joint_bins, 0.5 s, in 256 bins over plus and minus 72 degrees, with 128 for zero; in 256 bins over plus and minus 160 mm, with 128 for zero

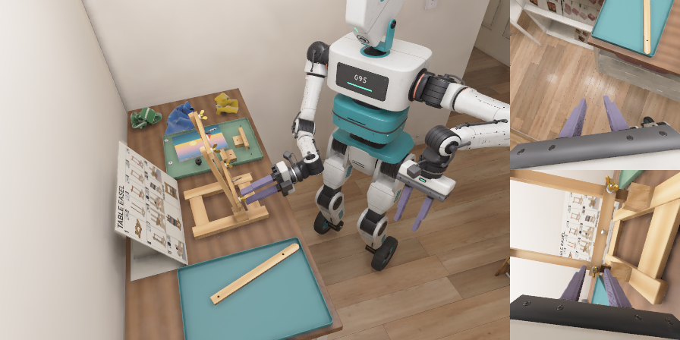R joints 34 -8 -43 77 -55 -79 158, 663 -100 124, 85 -47 -22, -21 7 -97, 43. L joints 117 70 -104 103 94 -86 30, 490 381 208, 26 -1 -97, -4 -100 0, 42. Torso joints 383. Base. Camera 1194 553 1042, -48 -54 -69, -69 72 -9

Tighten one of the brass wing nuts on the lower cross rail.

134 134 118 128 138 121 76 85 128 128 128 128 128 128 128 83 128 128 128 128
